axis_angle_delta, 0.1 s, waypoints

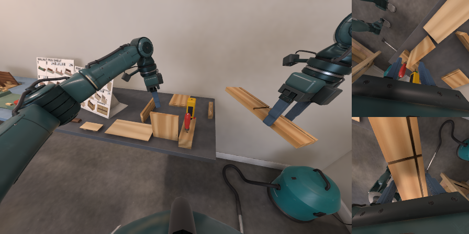R 387 -271 339, -1 18 -98, 37 -91 -17, 75. L 574 101 270, -7 -17 -98, 95 29 -11, 45. Base. Head 2 39. Camera 115 3 558, 78 3 -63, 4 -100 0

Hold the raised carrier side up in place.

right position: 0.9 3.0 0.0; rotation: 0.64 0.02 -0.77 3.9; gripper: 6.5
left position: -1.0 0.5 1.5; rotation: -0.30 0.22 0.93 8.6
base: 0.0 0.0 0.0
